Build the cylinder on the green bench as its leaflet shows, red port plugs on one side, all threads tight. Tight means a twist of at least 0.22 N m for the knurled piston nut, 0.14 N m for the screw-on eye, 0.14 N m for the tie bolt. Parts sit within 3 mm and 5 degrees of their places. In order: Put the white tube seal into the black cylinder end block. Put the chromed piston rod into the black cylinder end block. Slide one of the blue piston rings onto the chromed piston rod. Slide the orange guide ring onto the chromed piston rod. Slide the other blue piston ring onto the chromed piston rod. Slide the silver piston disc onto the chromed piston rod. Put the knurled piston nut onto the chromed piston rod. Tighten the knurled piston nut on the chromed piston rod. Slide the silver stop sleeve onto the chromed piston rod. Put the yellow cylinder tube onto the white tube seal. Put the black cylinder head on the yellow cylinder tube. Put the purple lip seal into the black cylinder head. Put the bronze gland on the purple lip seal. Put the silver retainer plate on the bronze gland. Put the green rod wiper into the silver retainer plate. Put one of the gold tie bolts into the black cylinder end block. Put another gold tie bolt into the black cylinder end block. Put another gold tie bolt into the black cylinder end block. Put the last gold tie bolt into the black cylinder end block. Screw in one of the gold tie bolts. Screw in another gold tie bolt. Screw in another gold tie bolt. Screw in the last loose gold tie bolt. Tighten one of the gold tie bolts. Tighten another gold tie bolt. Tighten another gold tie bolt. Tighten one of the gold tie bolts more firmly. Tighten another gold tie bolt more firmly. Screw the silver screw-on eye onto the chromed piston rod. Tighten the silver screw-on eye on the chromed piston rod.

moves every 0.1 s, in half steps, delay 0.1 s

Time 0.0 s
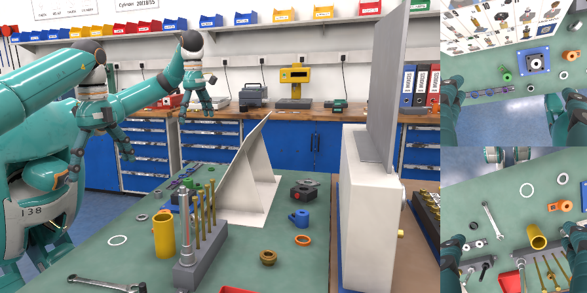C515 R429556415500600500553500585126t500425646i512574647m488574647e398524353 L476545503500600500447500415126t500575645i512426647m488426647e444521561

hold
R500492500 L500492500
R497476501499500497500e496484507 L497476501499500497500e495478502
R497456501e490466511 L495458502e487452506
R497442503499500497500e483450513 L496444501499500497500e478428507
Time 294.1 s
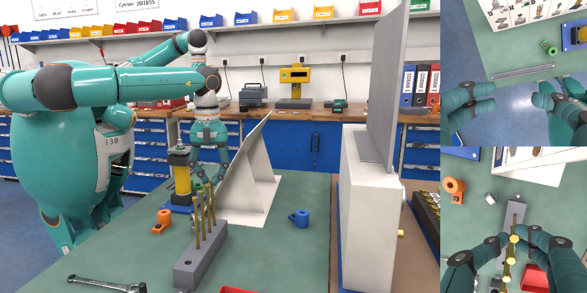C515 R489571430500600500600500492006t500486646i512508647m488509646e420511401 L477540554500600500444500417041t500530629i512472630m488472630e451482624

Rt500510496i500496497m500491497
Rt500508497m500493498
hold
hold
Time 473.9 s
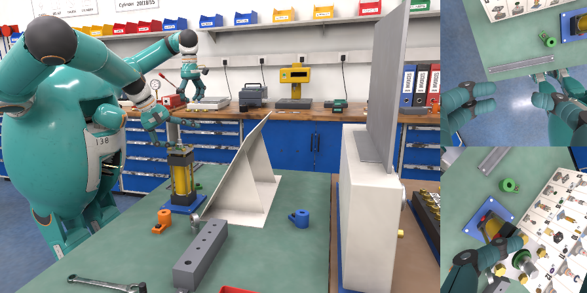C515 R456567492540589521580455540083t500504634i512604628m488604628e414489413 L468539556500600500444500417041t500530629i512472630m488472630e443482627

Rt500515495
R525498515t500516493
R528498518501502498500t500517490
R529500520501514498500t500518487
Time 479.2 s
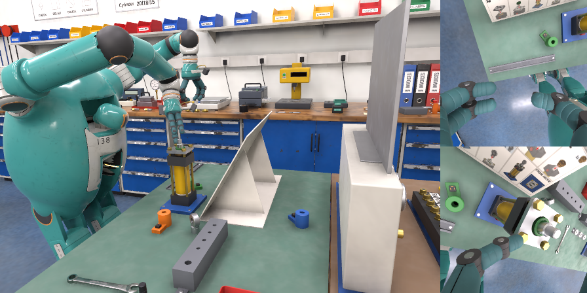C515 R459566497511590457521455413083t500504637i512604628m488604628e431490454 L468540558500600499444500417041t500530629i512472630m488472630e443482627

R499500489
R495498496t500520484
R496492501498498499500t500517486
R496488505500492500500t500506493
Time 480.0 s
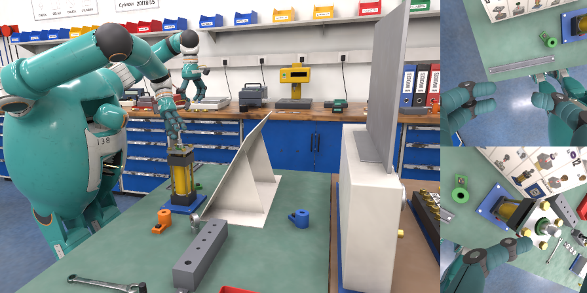C515 R456564499522589460542454422076t500511633i512604628m488604628e431488454 L469540557500600500444500417041t500530629i512472630m488472630e443482627

R486502487500428500500e485484446
R488502485500428500500e480486440
R491500484500428500500e478492433
R493502483500430500500e476500426
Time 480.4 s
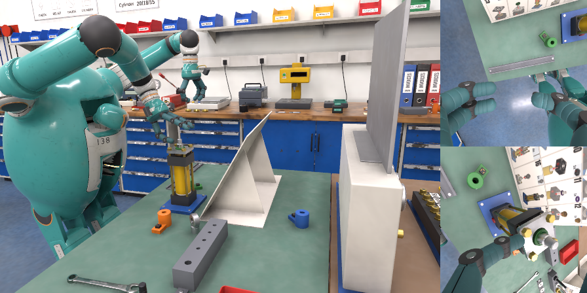C515 R454564496540589477577454455082t500505638i512604628m488604628e427485442 L469540557500600500444500417041t500530629i512472630m488472630e443482627

R495504484499436502500t500500499e474506428
R499502485500442500500e471504435
R499502489500456500500
R500504494499472502500
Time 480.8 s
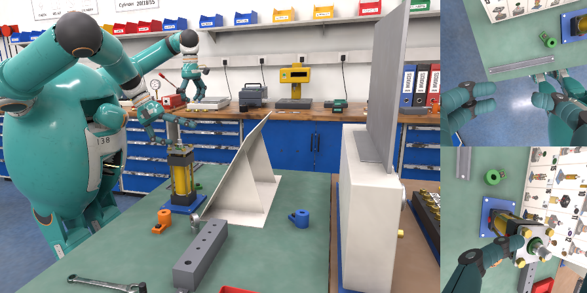C515 R453565494546588496588453492082t500505637i512604628m488604628e421485427 L469539557500600500444500417041t500530629i512472630m488472630e443482627

R503498497500486500500
hold
hold
hold
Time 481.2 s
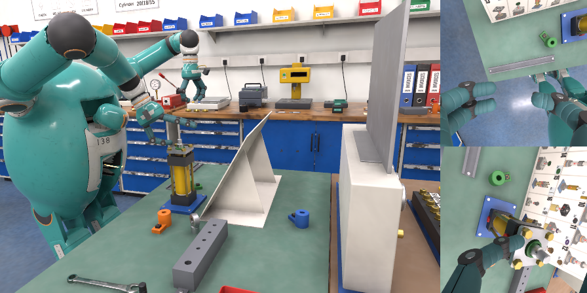C515 R453565493546589502589454504082t500505637i512604628m488604628e419486423 L469540557500600500444500417041t500530629i512472630m488472630e443482627

hold
R500502500500504500500
R499502502500506500500
R501502503500510500500
R503500503500516500500
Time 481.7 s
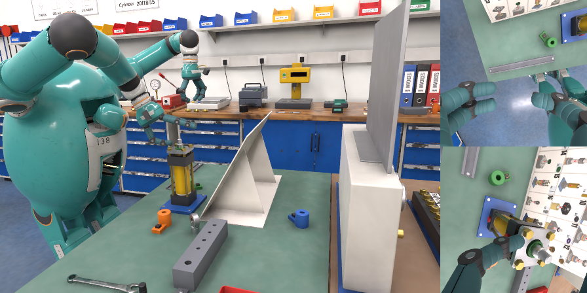C515 R453566493546589501589454501082t500505637i512604628m488604628e420486423 L469540557500600500444500417041t500530629i512472630m488472630e443482627

R504502506500520500500
R502502505500520500500
R502502505500518500500
R505500504
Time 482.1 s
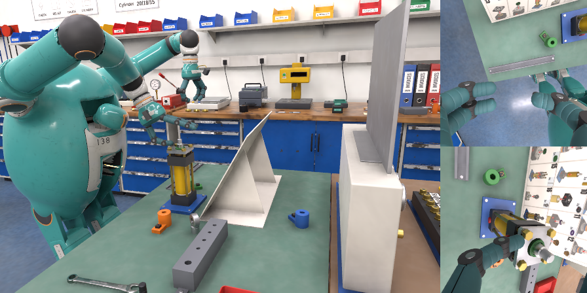C515 R454566494546589494588454488082t500505637i512604628m488604628e422486428 L469540557500600500444500417041t500530629i512472630m488472630e443482627

R508500501500504500500
R511500498
R511502498
R516500497t500503497
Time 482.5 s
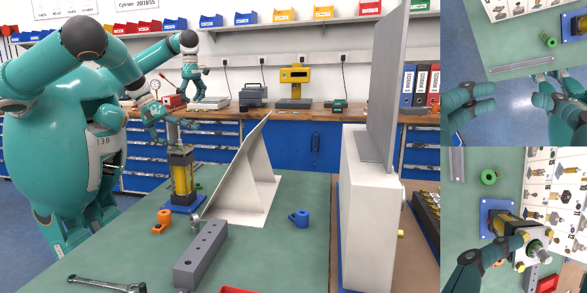C515 R455566494545589492588454485083t500504637i512604628m488604628e423487429 L468540557500600500444500417041t500530629i512472630m488472630e443482627

R520502496t500506493
R524502498t500508492
R528502499t500512490
Rt500517487
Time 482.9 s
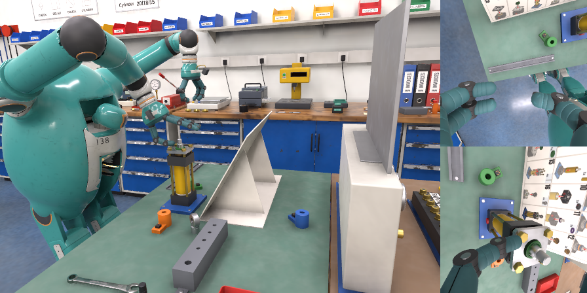C515 R456566494544589492588455485086t500501635i512604628m488604628e423487429 L468539557500600500444500417041t500530629i512472630m488472630e443482627

Rt500521485
R525500500t500520486
Rt500519487
Rt500519487
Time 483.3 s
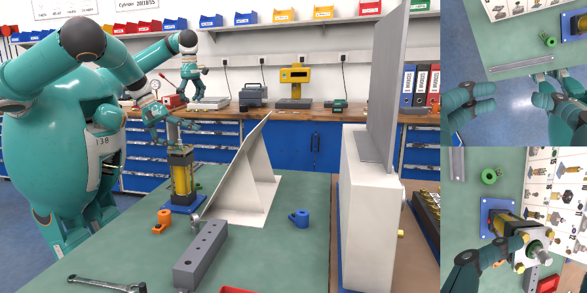C515 R456567494544590492588455485083t500504635i512604628m488604628e424487429 L468539557500600500444500417041t500530629i512472630m488472630e443482627

R532498500t500519488
R535498501501502496500
R537498502501516496500t500519488
R538498500499530496500t500520486e511496529
R538500500499536496500t500520484
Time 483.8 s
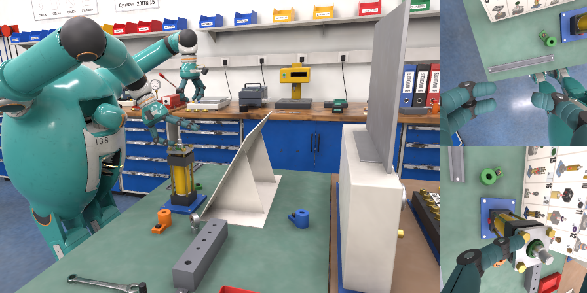C515 R455566494543590490587456481082t500505636i512604628m488604628e424487430 L467539557500600500444500417041t500530629i512472630m488472630e443482627

R537500496499534496500
R538500494499522496500
hold
hold
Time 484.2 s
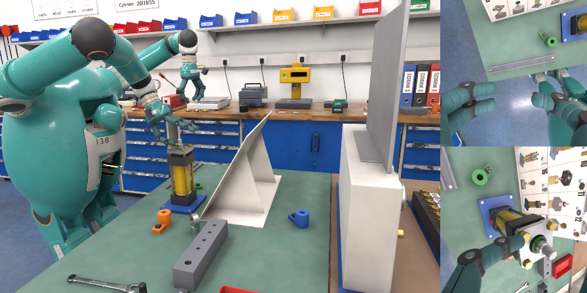C515 R456566495540590481582455463081t500505636i512604628m488604628e427487437 L468539557500600500444500417041t500530629i512472630m488472630e443482627

hold
R526500492
R516500495t500519484
R510498497t500518485
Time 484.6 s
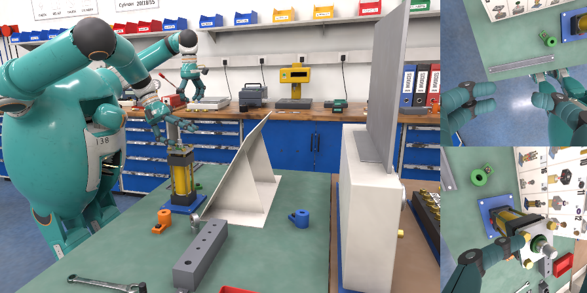C515 R455567495541589480581455462080t500507636i512604628m488604628e427487437 L468539557500600500444500417041t500530629i512472630m488472630e443482627

R504494499t500516486
R497488501t500512489
R489486501501496498500t500503495
R478490490502482501500t500489509
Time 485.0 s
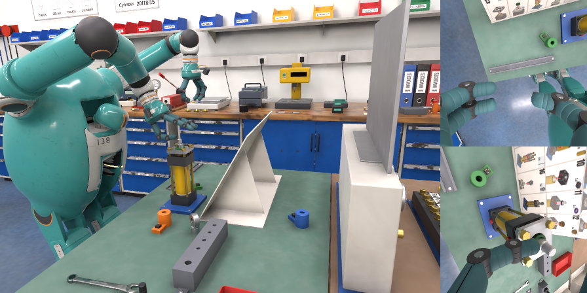C515 R455565496542589480580454462066t500521624i512604628m488604628e427486438 L469540557500600500444500417041t500530629i512472630m488472630e443482627

R474492478500466500500t500486512
R474494464500454500500t500488510e462490426
R479496451500446500500t500493506e447494406
R486500447500446500500e439504399
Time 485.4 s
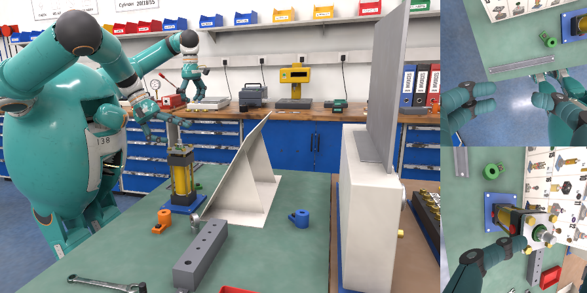C515 R449563490546588493587453486080t500507635i512604628m488604628e421484427 L469540557500600500444500417041t500530629i512472630m488472630e443482627

R496504450499450502500e436512409
R503506465500464500500
R507512479500478500500
R505512491499490502500t500500499
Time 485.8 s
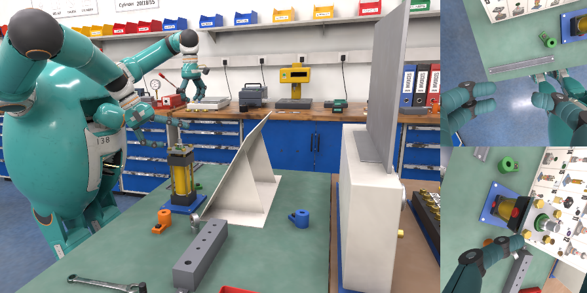C515 R448564481546588508587453514082t500505638i512604628m488604628e409486409 L468539557500600500444500417041t500530629i512472630m488472630e443482627

hold
R500500500500500500500
R500500500
hold
R504502499500498500500
R508506501
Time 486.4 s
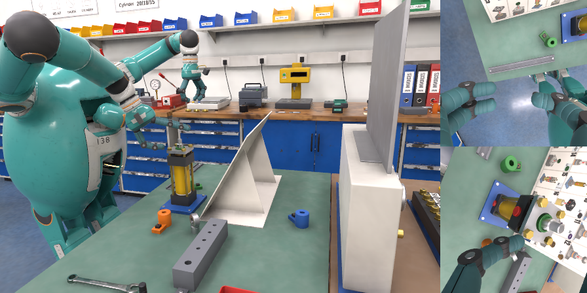C515 R449565481545589509587454517082t500505636i512604628m488604628e407487407 L469540557500600500444500417041t500530629i512472630m488472630e443482627

R510504501500498500500
R510502501
R511502504
R513502505
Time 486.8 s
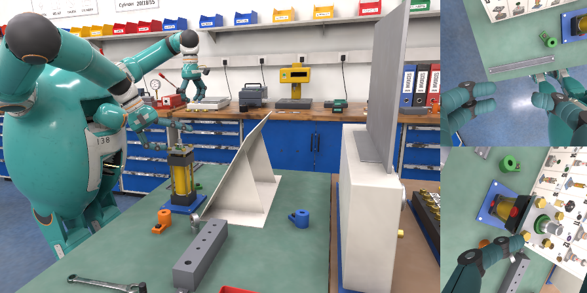C515 R451566481545589510587454519082t500505636i512604628m488604628e408488407 L469540557500600500444500417041t500530629i512472630m488472630e443482627

R518500504t500504496
R521502505t500506495
R523504508t500507494
R525502508t500510493
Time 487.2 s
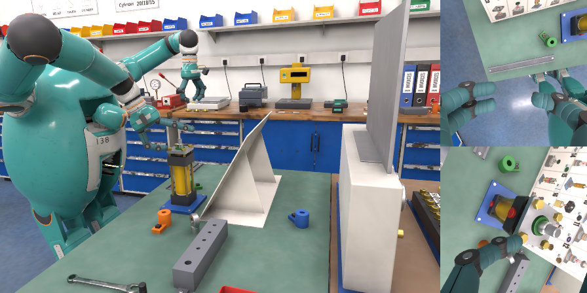C515 R452566481544589510587454519084t500503636i512604628m488604628e409488408 L468539557500600500444500417041t500530629i512472630m488472630e443482627

Rt500512493
R525500506t500515492
Rt500518490
hold
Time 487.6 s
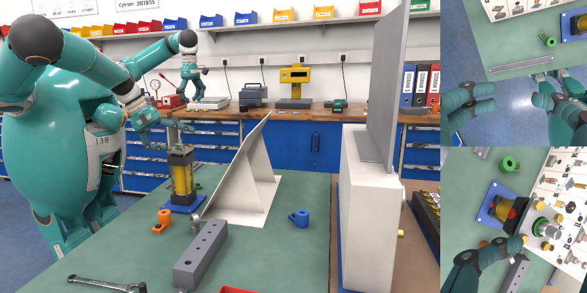C515 R452566482544589509587455519083t500504635i512604628m488604628e410488408 L468539557500600500444500417041t500530629i512472630m488472630e443482627

Rt500518490
R531498508t500519488
R533496509501502496500t500519486
R535496510501516496500t500519485
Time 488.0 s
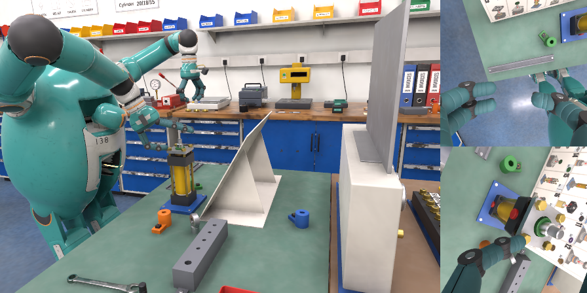C515 R451567481544589509587455519080t500506635i512604628m488604628e410489408 L468539557500600500444500417041t500530629i512472630m488472630e443482627

R537496510501530496500
R537496508499536496500t500517485
R538496507499534496500t500517486e528492537
R539496505501522496500t500516486
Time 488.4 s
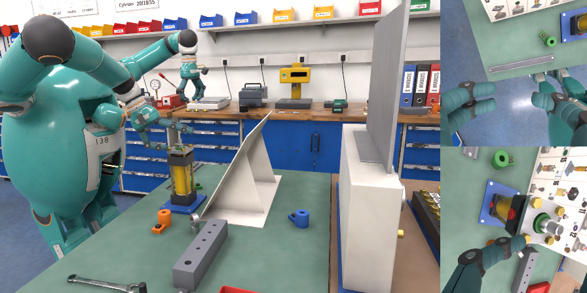C515 R451567482545589500589455500080t500507635i512604628m488604628e413488413 L468539557500600500444500417041t500530629i512472630m488472630e443482627

hold
Rt500515487
Rt500516486
R536498500499504496500t500517486
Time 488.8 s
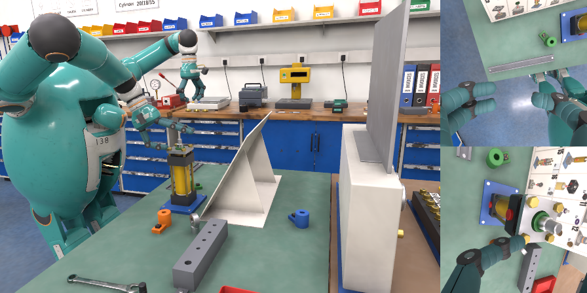C515 R452567483544590497589456494081t500506635i512604628m488604628e415487415 L468539557500600500444500417041t500530629i512472630m488472630e443482627

R535496501499516496500t500518485
R537494502499530496500t500519484
R537494502499536496500t500520483
R538496500499536496500
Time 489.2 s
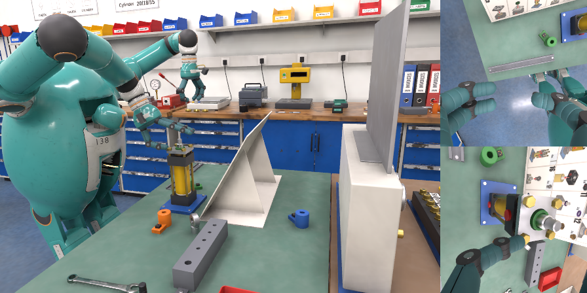C515 R452567483543590490588456481082t500505635i512604628m488604628e418487419 L468539557500600500444500417041t500530629i512472630m488472630e443482627

R537496498500524494500t500520484
hold
hold
R536496493501516496500
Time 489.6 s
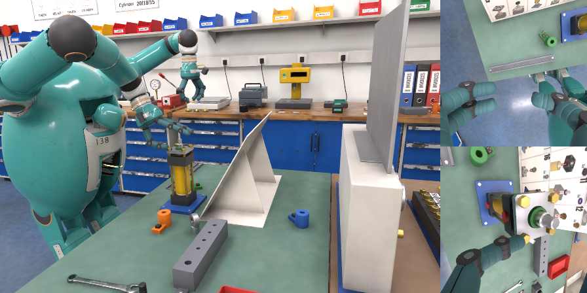C515 R452566484542589484584455470081t500505635i512604628m488604628e420487423 L468539557500600500444500417041t500530629i512472630m488472630e443482627

R539496492501532496500t500520483
R539498492499540496500
R537498489498538495500e512496527
R536498487499524496500
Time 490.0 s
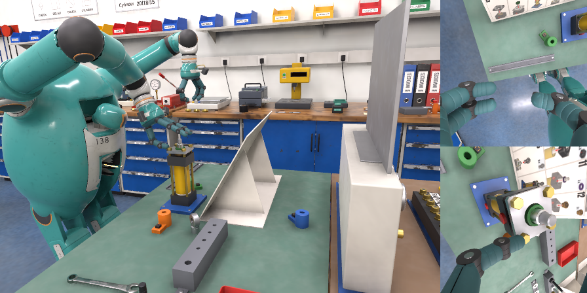C515 R452566484538590476576455453082t500505635i512604628m488604628e423488427 L468539557500600500444500417041t500530629i512472630m488472630e443482627

hold
hold
hold
R536498483498518495500
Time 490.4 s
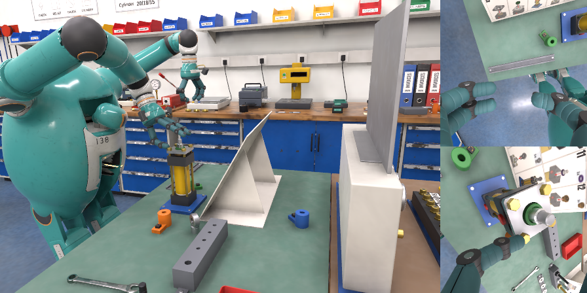C515 R452566485536590474573456448082t500505635i512604628m488604628e424487430 L468539557500600500444500417041t500530629i512472630m488472630e443482627

R536498483498534495500
R534498482498540495500
R532498479499536496500
R531498477499524497500
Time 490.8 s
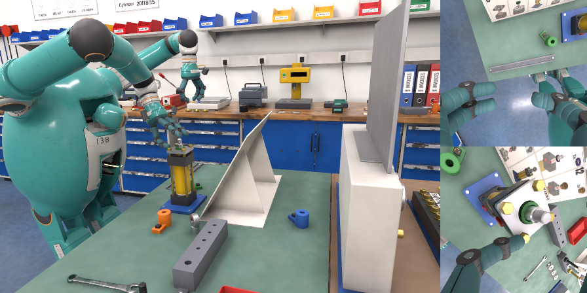C515 R453566485530589467560455434082t500505636i512604628m488604628e426488434 L468539558500600500444500417041t500530629i512472630m488472630e443482627

R529498476
Rt500521483
hold
R527500476
R519500481t500521483
R513500487
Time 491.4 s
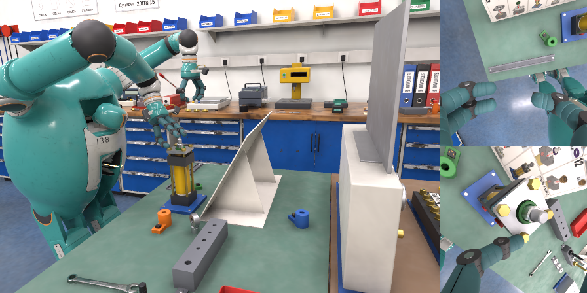C515 R453566485527590465556456430082t500504636i512604628m488604628e426488435 L468539558500600500444500417041t500530629i512472630m488472630e443482627

R504500493
R499496497t500518485
R496488499497500497500t500514487
R493486502501492498500t500502497
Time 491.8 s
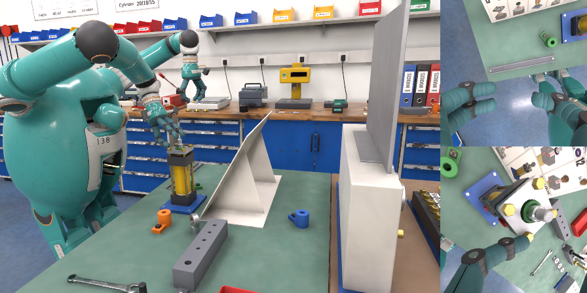C515 R452566486528589464555454430071t500516629i512604628m488604628e427488437 L469540557500600500444500417041t500530629i512472630m488472630e443482627

R490490499500474500500t500488510
R494494487500456500500t500485513e480486459
R494496479500442500500t500487511
R496496475500432500500t500492506
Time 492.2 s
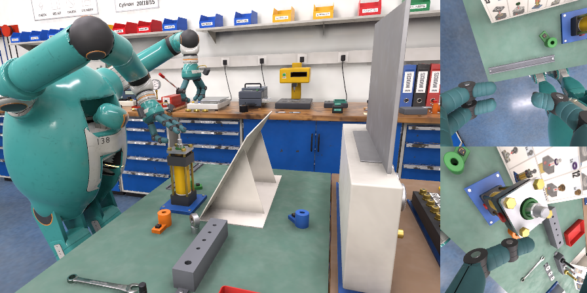C515 R451564485535589470567454442074t500513631i512604628m488604628e424486433 L469540557500600500444500417041t500530629i512472630m488472630e443482627

R500498475500430500500
R505500474500430500500
R507500473500430500500e439508418
R509500473500430500500e435506425
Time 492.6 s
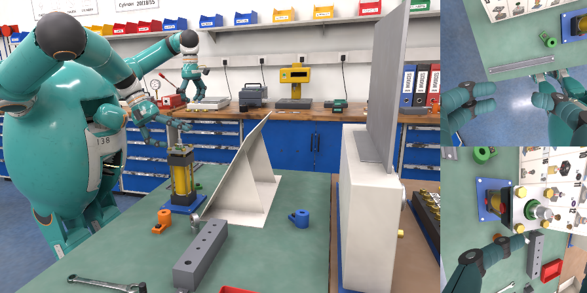C515 R451563480546589492587454484082t500505637i512604628m488604628e415487415 L469540557500600500444500417041t500530629i512472630m488472630e443482627

R512500477500430500500e434510433
R516500478500430500500e441512444
R518500479500432500500e449510457
R519502481499434502500
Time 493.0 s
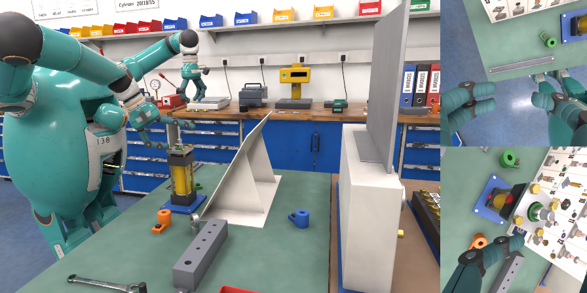C515 R453563476545589513585454525082t500505637i512604628m488604628e401488400 L469539557500600500444500417041t500530629i512472630m488472630e443482627

R522496484500436500500t500500499
R522500486500436500500
R525500489501434498500e505546487
R529500491500430500500e519554494
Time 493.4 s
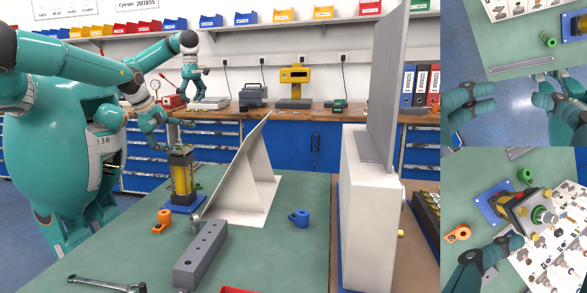C515 R457564472532589532563454562082t500505637i512604628m488604628e395492395 L469540557500600500444500417041t500530629i512472630m488472630e443482627

R528502493500428500500
R528498499500428500500
R527500503500432500500
R526502505501436498500
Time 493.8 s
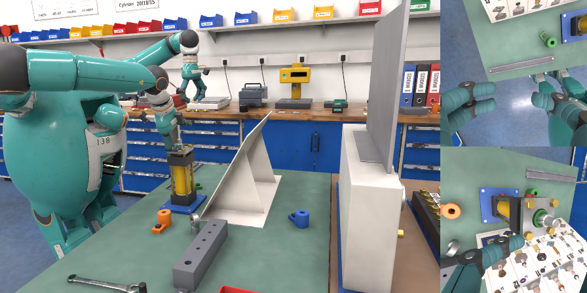C515 R463563471508589545518454587082t500505636i512604628m488604628e402503396 L469540557500600500444500417041t500530629i512472630m488472630e443482627

R521506505499448497500e543518536
R513512506498466499500e533510528
R507510504498482499500e518506517
R502508501500494500500
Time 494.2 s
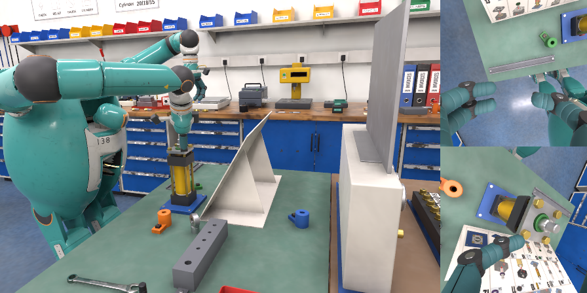C515 R468564472491589545483454587082t500505636i512604628m488604628e411507403 L469540557500600500444500417041t500530629i512472630m488472630e443482627

hold
hold
hold
R502500501
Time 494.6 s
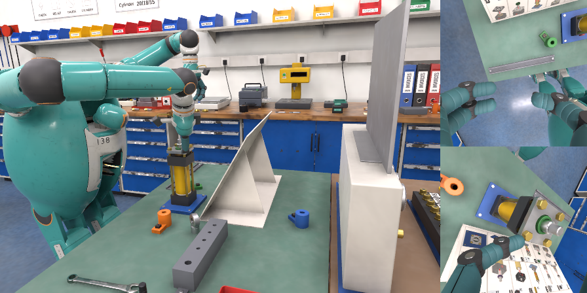C515 R468565472490589545481454587082t500505636i512604628m488604628e412508404 L469540557500600500444500417041t500530629i512472630m488472630e443482627

R502500501500498500500
R501502503500494500500
R501502504500494500500
R500502506500496500500
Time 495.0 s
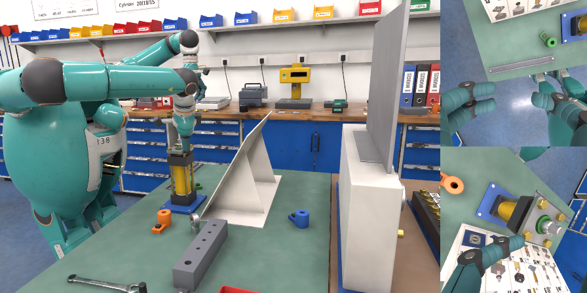C515 R468566472488589545479454586082t500505636i512604628m488604628e412509405 L469540557500600500444500417041t500530629i512472630m488472630e443482627

R499502508
R499502510
R498502512
R497502516t500503498
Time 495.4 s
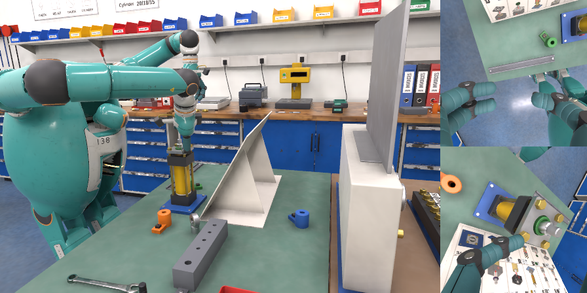C515 R468566474488589545478454586083t500504636i512604628m488604628e413509406 L469540557500600500444500417041t500530629i512472630m488472630e443482627

R493502521t500506494
R490502524t500509492
R487504525t500511491
R485504525t500515488
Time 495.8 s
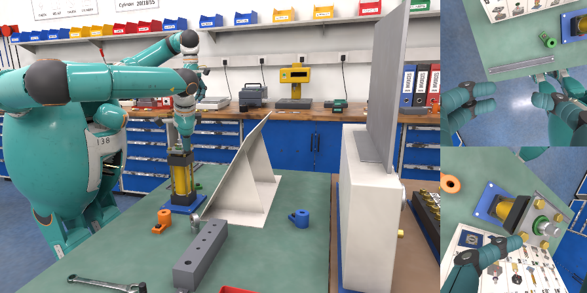C515 R468566474489589544478454586084t500503635i512604628m488604628e414509406 L469540556500600500444500417041t500530629i512472630m488472630e443482627

Rt500519485
Rt500520485
Rt500519486
Rt500518488
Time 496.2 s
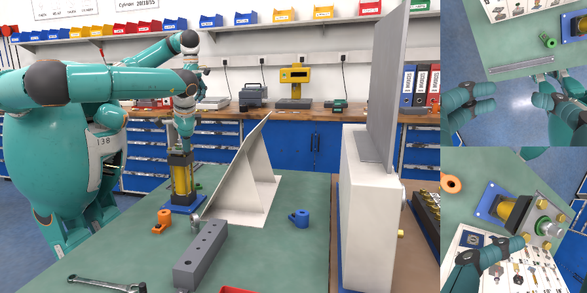C515 R468567474489589544479455587081t500506634i512604628m488604628e413509405 L469540556500600500444500417041t500530629i512472630m488472630e443482627

R485496533t500518489
R482494534502498501500t500517490
R481496536502512501500
R481498536501526503500t500518487
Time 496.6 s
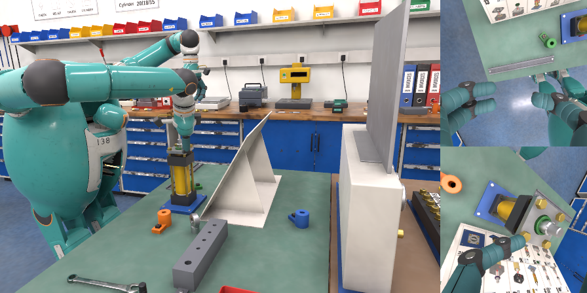C515 R468566474491589544481455587081t500506636i512604628m488604628e413509405 L469540556500600500444500417041t500530629i512472630m488472630e443482627

R483500537504532501500t500518485e489486490
R487500538504530501500t500517486
R489500539504518501500
Rt500516487
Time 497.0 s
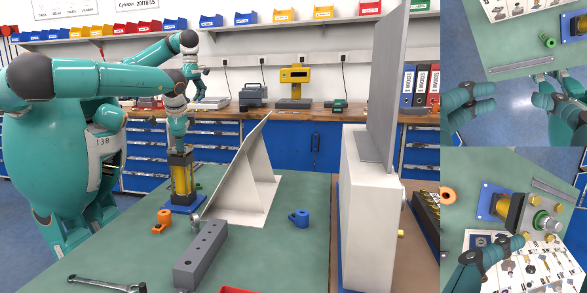C515 R467566473501589545502455589081t500506636i512604628m488604628e409506402 L469540556500600500444500417041t500530629i512472630m488472630e443482627

Rt500515487
Rt500514488
R493500540502498501500
R491500539502512501500t500516487
R489500539502526501500t500517486
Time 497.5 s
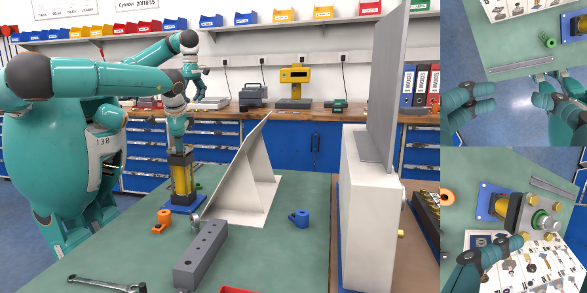C515 R467566474502589545504455589083t500504636i512604628m488604628e408505401 L469540556500600500444500417041t500530629i512472630m488472630e443482627

R492500537504532501500t500519485
R493498538504532499500t500520484
R497498539503520499500t500521483
hold
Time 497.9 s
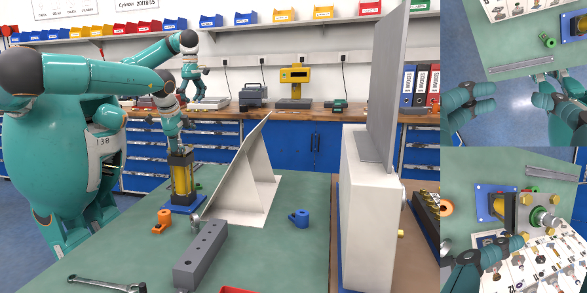C515 R466566474512589543525455586082t500505636i512604628m488604628e405503399 L468539556500600500444500417041t500530629i512472630m488472630e443482627

hold
R502496539504496499500
hold
hold
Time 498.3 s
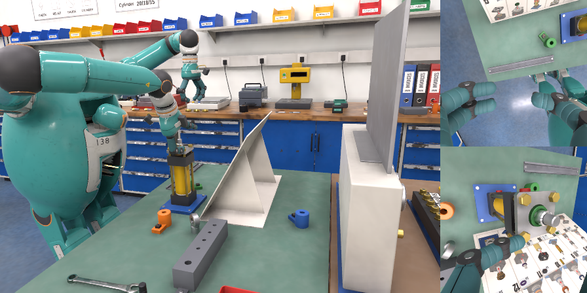C515 R466566474514589543528455585081t500505635i512604628m488604628e405502399 L468539556500600500444500417041t500530629i512472630m488472630e443482627

hold
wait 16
R502496539503512499500e509484511
R501496540503528499500
R504496539503534497500t500520483
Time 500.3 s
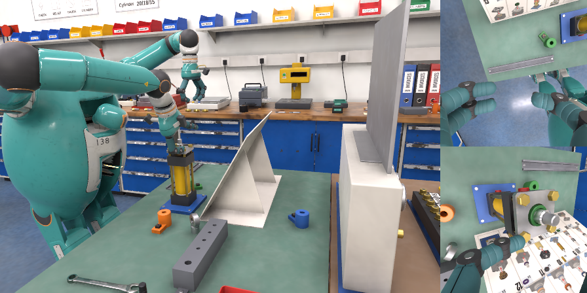C515 R465566474517589541534455583081t500506635i512604628m488604628e404501399 L468539556500600500444500417041t500530629i512472630m488472630e443482627

R506496538503532497500
R509496537504518499500
Rt500520483
R513494536503498497500
